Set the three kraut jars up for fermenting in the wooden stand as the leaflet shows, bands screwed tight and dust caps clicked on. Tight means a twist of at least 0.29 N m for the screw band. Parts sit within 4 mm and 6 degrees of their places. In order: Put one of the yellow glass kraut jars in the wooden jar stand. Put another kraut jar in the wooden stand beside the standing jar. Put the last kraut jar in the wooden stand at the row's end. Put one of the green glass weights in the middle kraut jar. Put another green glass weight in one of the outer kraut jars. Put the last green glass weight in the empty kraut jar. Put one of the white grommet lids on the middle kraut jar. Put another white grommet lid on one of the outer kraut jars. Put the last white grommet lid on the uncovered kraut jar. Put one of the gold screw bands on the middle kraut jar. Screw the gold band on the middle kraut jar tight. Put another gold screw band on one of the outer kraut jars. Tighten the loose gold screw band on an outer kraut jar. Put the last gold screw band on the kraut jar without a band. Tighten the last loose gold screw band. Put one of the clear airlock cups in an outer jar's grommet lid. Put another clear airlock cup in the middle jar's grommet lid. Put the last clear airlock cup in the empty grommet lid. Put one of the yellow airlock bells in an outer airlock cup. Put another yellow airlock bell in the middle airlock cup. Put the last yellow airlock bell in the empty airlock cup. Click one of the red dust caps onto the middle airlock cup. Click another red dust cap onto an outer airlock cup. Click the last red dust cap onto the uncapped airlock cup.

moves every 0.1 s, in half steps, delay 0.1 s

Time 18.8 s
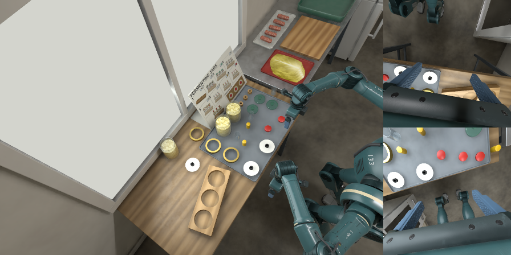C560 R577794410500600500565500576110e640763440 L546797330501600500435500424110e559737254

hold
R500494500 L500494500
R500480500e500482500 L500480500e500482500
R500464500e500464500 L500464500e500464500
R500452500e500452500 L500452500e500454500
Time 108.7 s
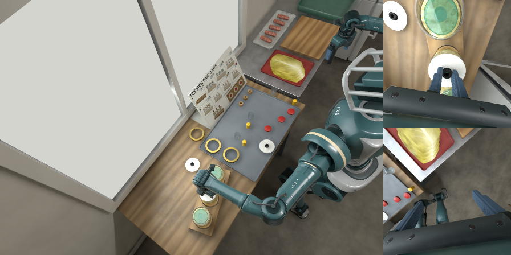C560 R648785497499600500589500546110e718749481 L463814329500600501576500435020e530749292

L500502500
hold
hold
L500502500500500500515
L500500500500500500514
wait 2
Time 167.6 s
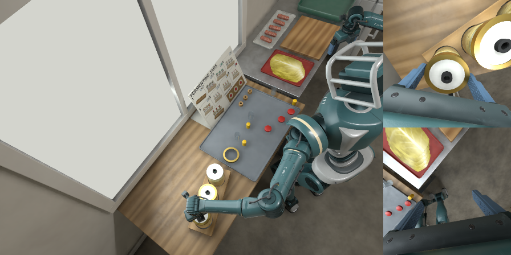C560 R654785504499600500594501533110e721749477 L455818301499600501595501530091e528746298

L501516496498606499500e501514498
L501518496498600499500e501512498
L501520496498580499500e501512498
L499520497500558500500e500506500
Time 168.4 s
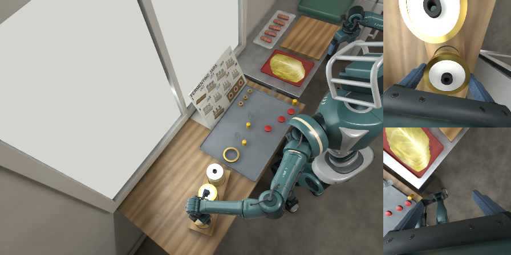C560 R654785504499600500594501533110e720749477 L454820302500600501572501431092e529749297

hold
L500514500500506500500
hold
hold
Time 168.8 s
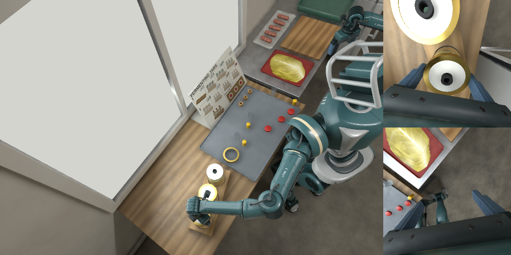C560 R654785504499600500594501533110e721749477 L454820302500600501567501426091e529749297

L500508500500502500514
L499504502500502500509
L499502502
hold
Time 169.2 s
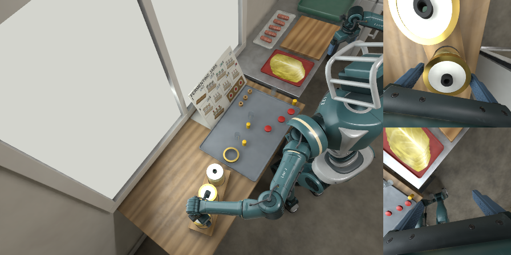C560 R654785503500600500594500533110e721749477 L453821302500600501566500425100e529749297

hold
hold
hold
hold
L500482500
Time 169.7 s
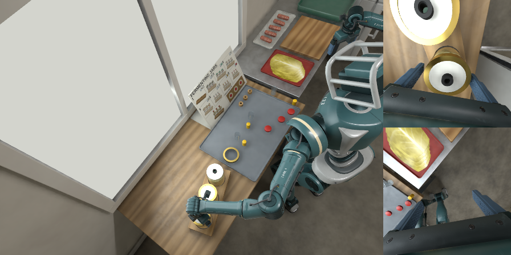C560 R654785504499600500594500533110e720749477 L453820303500600501566501425100e529749297

L501462503500500500504
L504448522500496500500
L507444548500490500500
L512454575498482499500e502486501
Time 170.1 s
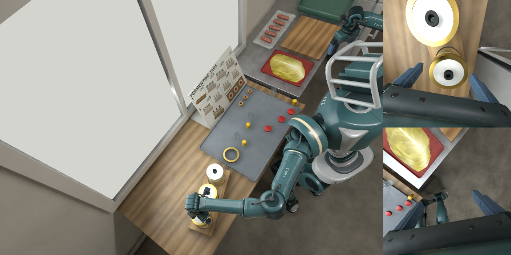C560 R654785503499600500594500533110e720749477 L454812306500600501568501426104e530746297

L517470593501474498500e499494502
L522486604501470498500
L526496606500470500505
L528504605500470500500
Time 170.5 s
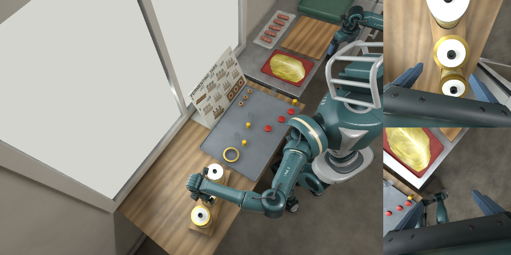C560 R654785503499600500594500533110e720749477 L458806325500600501580500440104e530744297

L532508603501470498504
L537512599501470498500e481508511
L541516597502470501500
L545518595502470501500
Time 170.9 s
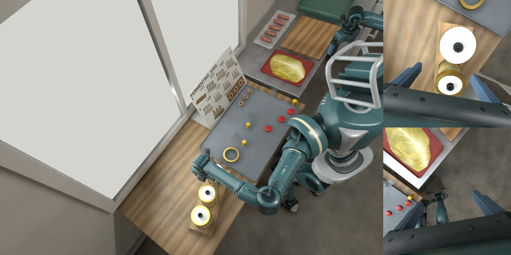C560 R654785504500600500594500533110e720749477 L465808346500600500591500459109e526743300

L549520593501470498500
L554524589501470498500
L556530585500470500500
L557536584500470500500
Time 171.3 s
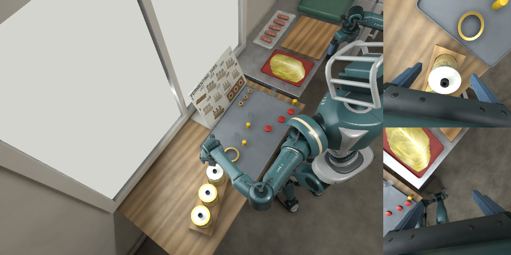C560 R654785504500600500594500533110e720749477 L477813365500600501598500480109e520744304

L558542582503472499500e461522534
L559552573503474499500
L557562567500476500500
L548572551500480500500
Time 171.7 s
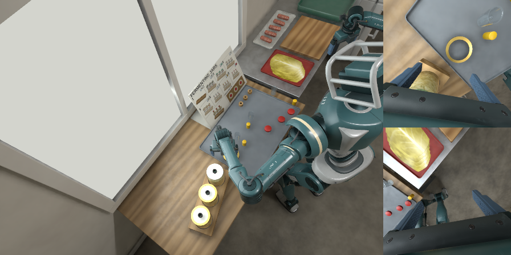C560 R654785503499600500594500533110e721749477 L489823380500600501600500499109e512747311

L537576539500486500500
L522566522
L511548509
L503530502
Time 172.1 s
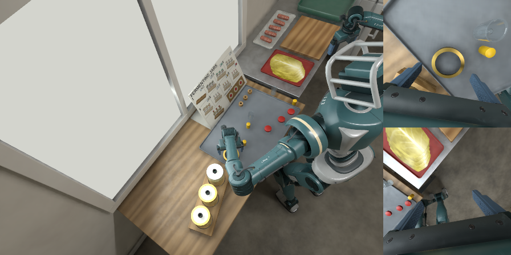C560 R654785504499600500594500533110e721749477 L496837387500600500600500508109e505752321

L502520501
L502510501
hold
hold
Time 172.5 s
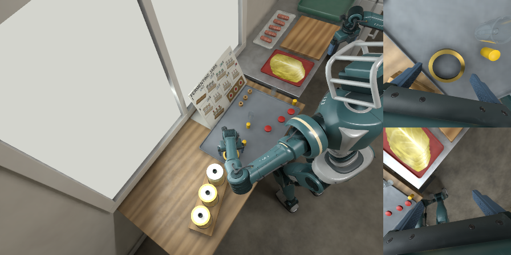C560 R654785504499600500594500533110e721749477 L497841388499600501600500508109e503753323

L498500499
L498502499
L498512499
L500522500
L499530502
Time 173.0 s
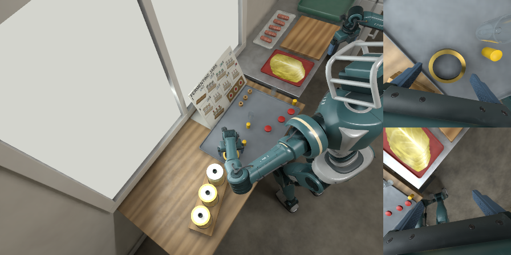C560 R654785504499600500594500533110e721749477 L496842388499600501600501507109e503753323

L500532500
L500526500
L500518500500500500473
L502512501
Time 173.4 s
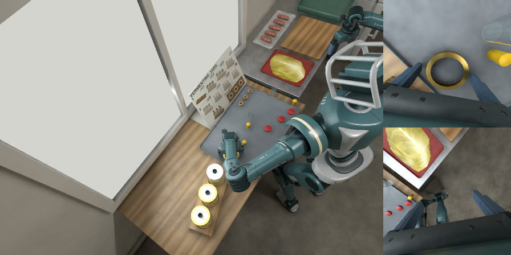C560 R654785504499600500594500533110e721749477 L496848388499600501600501507109e502754325

L500508500
hold
hold
hold
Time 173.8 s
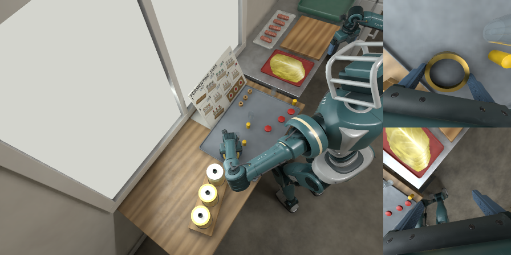C560 R654785504499600500594500533110e721749477 L496849388500600501600500507092e501755326

hold
L500484500
L500462500
L498432499
L493412496500498500500
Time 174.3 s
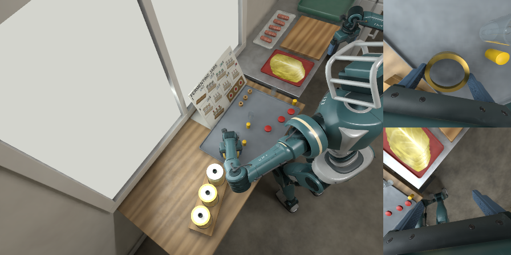C560 R654785504499600500594500533110e721749477 L496844388499600501600500507092e502754324

L486400488500494500500
L479400481501486498500e531486461
L470408473501476498500
L466416465500470500500
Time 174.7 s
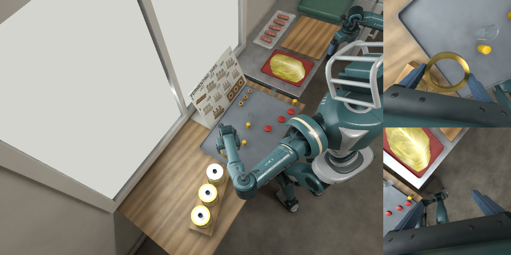C560 R654785504499600500594500533110e721749477 L493824385499600502599500515092e508749316

L462434460498466499500
L461450457498462499500
L464466457500462500500
L468474455500462500500
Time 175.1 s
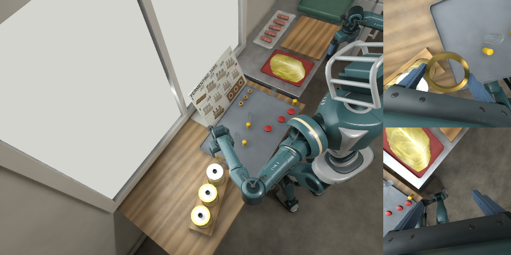C560 R654785504499600500594500533110e720749477 L485811376500600501592500539092e514747310

L469480453500462500500e523496479
L472484452499464502500e523498479
L474490449499464502500e522498481
L478492447500464500500
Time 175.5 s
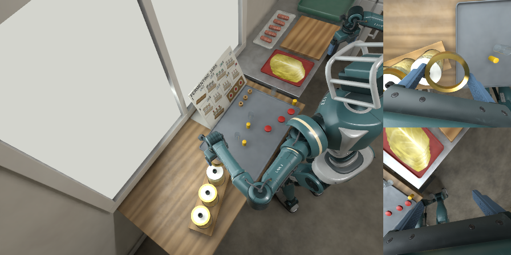C560 R654785504499600500594500533110e720749477 L480806366499600501578500563092e519745305

L481496449500466500500
L485500454498470499500
L488506463498478499500
L493512474500488500500
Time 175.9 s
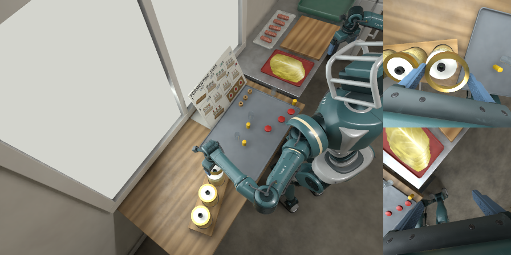C560 R654785504499600500594500533110e721749477 L476806356499600500561500579092e524744301

L497514483
L498514492
hold
hold
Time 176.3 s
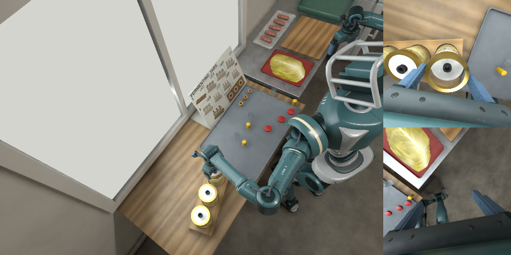C560 R654785504499600500594500533110e721749477 L476809353499600500558500581092e526743300

L499500502
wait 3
L501510498
L501520498
L500524500
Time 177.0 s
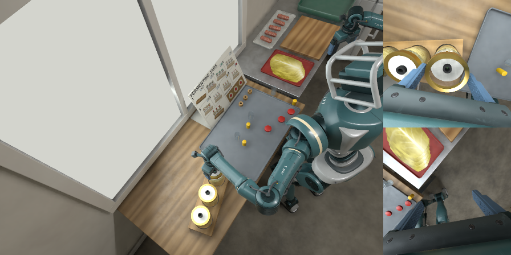C560 R654785504499600500594500533110e721749477 L476810353499600500559500581092e525743300

L499520502
L500514500
L500512500
L500510500
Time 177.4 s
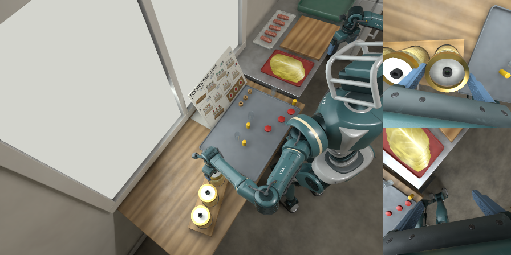C560 R654785504499600500594500533110e721749477 L476814353499600500559500581092e525743301

L500508500
L500506500
L500506500
L500506500
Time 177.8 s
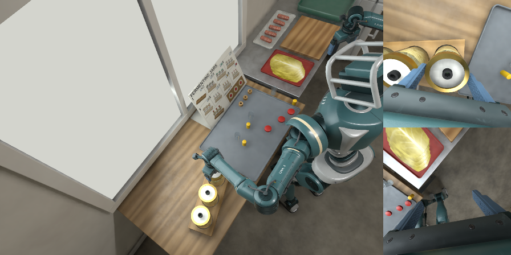C560 R654785504499600500594500533110e721749477 L476816353499600500559500581092e524743301

hold
L500502500
hold
hold
L500502500500522500500e500508500
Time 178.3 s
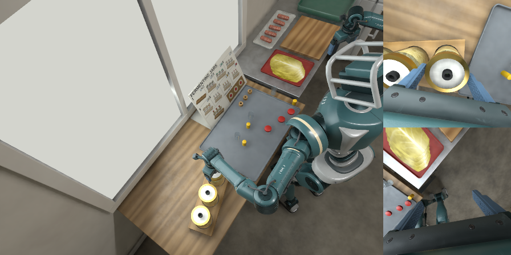C560 R654785504499600500594500533110e721749477 L476816353499600500559500581092e524743301

L500502500500548500500
L500504500500576500500
L500504500500596500500
L500504500500606500500e502506497
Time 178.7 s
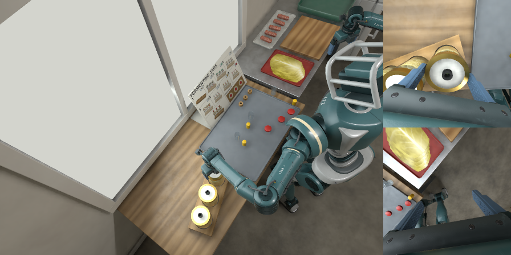C560 R654785504499600500594500533110e720749477 L475816353499600501585500552092e524744301

L500504500500608500500
L500504500500606500500
L500504500500606500500e501504498
L500504500500606500500
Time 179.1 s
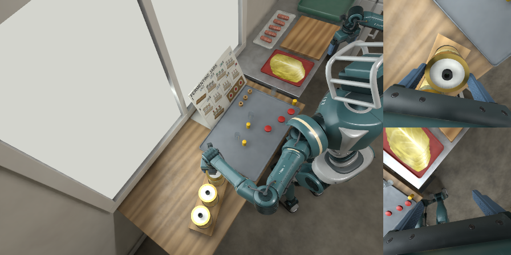C560 R654785504499600500594500533110e720749477 L473817354500600501598500478092e524745301

L500504500500608500500
L500504500500608500500e501504498
L500504500500608500500
L500504500500606500500
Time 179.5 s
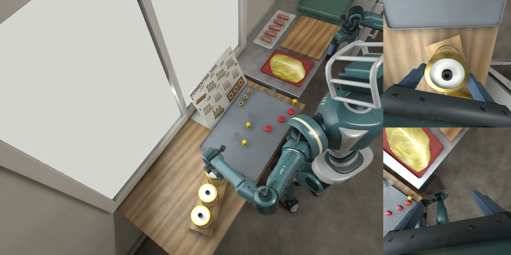C560 R654785504499600500594500533110e720749477 L473817355501600501554500416092e524745301

L500504500500606500500e501502498
L500504500500608500500
L500504500500604500500
L500504500500588500500e502508497
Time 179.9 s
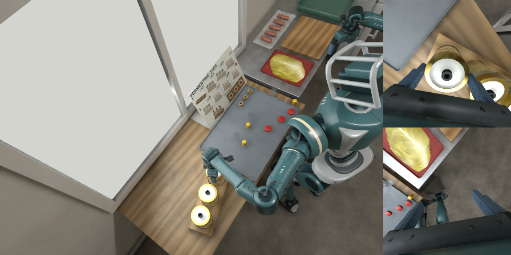C560 R654785504499600500594500533110e720749477 L474817357501600500480500402092e524746301

L500504500500566500514
L500504500500538500509
hold
hold
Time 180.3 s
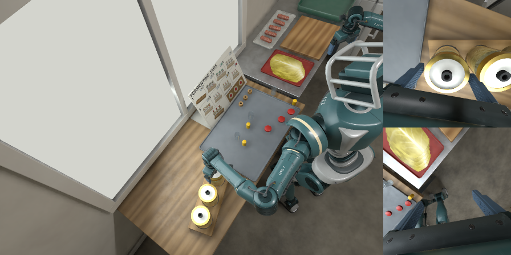C560 R654785503499600500594500533110e720749477 L475818357501600500444500417101e524747301

L500498500500496500500
L500498500500476500500
L500500500500452500500
L500500500500424500500
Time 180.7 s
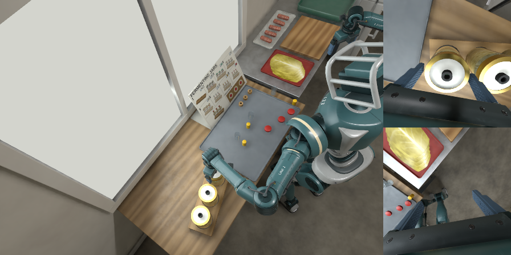C560 R654785504499600500594500533110e720749477 L474817357501600500454500411101e524746301

L500500500500402500500e500500500
L500500500500392500500
L500500500500390500500
L500500500500390500500e500498500
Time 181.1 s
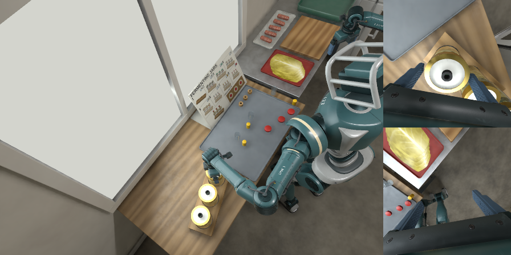C560 R654785503499600500594500533110e720749477 L473817356501600500522500402101e524746301

L500500500500388500500
L500500500500388500500e501502498
L500500500500390500500
L500500500500390500500
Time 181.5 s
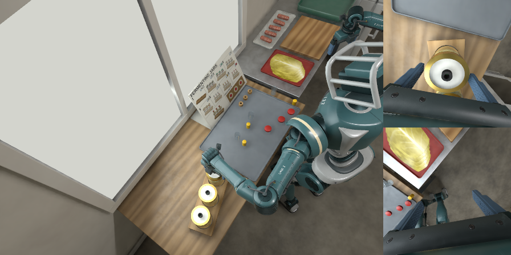C560 R654785504499600500594500533110e720749477 L473817354501600501586500448101e524745301

L500500500500390500500e500498500
L500500500500390500500
L500500500500388500500
L500500500500388500500e499502502
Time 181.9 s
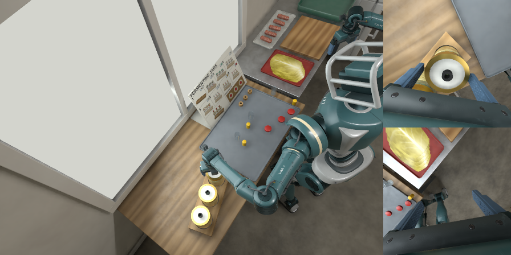C560 R654785504499600500594500533110e721749477 L474817353500600501597500526101e524745301

L500500500499390502500
L500500500500390500500
L500500500500390500500e499496502
L500500500500390500500
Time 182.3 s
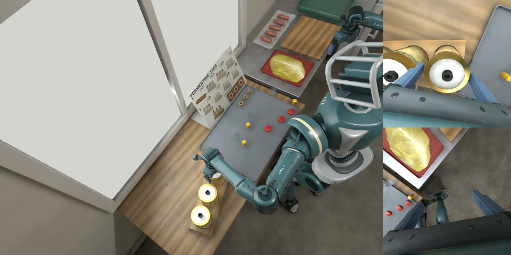C560 R654785504499600500594500533110e720749477 L476817353499600501548500588101e524744301

L500500500500390500500e500500500
L500500500500390500500
L500500500500390500500
L500500500500388500500e500498500
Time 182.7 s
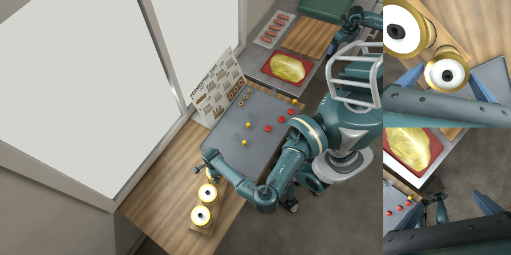C560 R654785504499600500594500533110e720749477 L477817354499600500470500596101e524743301

L500500500500388500500
L500500500500390500500
L500500500500390500500e499500502
L500500500500390500500
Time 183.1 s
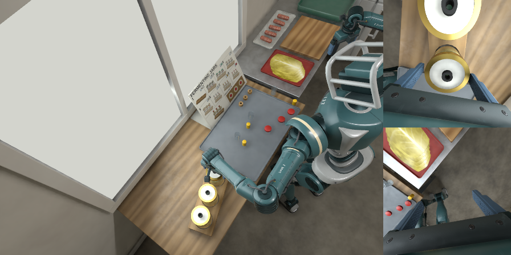C560 R654785504499600500594500533110e721749477 L477817356500600499411500545101e524742301

L500500500500392500500
L500500500500410500500e500498500
L500500500500434500500
L500500500501464498500
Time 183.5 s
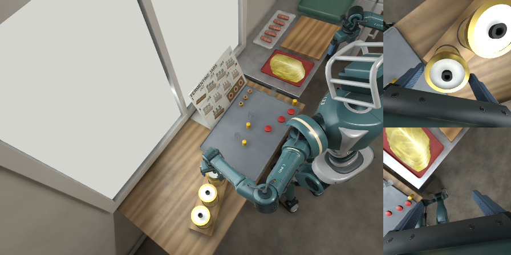C560 R654785504499600500594500533110e720749477 L476817357500600499403500476101e524742302

hold
hold
L500500500500500500481
hold
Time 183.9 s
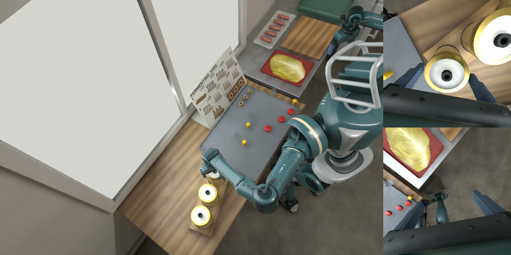C560 R654785504499600500594500533110e720749477 L476817357501600500406501466101e524742302

hold
hold
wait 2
L500500500500524500500
L500500500500550500500
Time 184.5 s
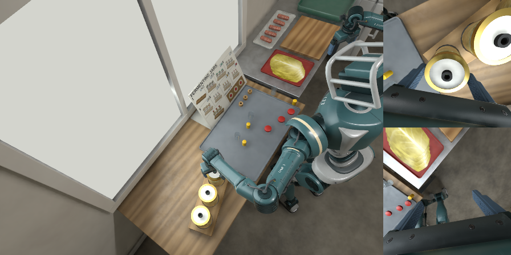C560 R654785504499600500594500533110e720749477 L476817357501600500406501466092e524742302

L500502500499580502500e501504498
L500502500499600502500
L500502500500610500500
L500502500500612500500e502504497
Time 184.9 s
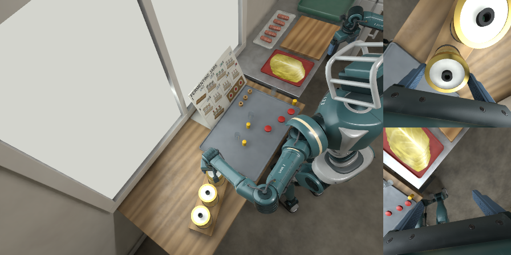C560 R654785504499600500594500533110e720749477 L477817356500600499402500518092e524742302

L500502500499610502500
L500502500500610500500e502506497
L500502500500612500500
L500502500500612500500
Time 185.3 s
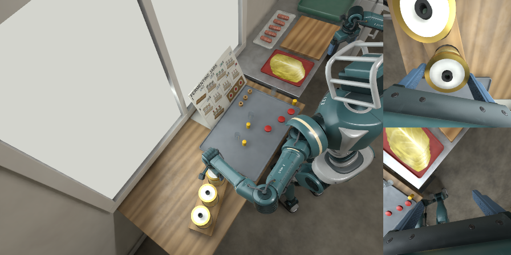C560 R654785504499600500594500533110e720749477 L477818355500600499445501583092e524743302

L500502500500612500500e502506497
L500502500500612500500
L500502500500612500500
L500502500500612500500e501504498
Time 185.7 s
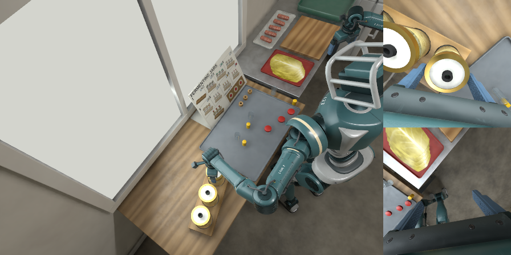C560 R654785504499600500594500533110e720749477 L476818353499600500523501597092e524744301

L500504500500612500500
L500506500500612500500
L500508500500612500500e502504497
L500508500500612500500e502506497
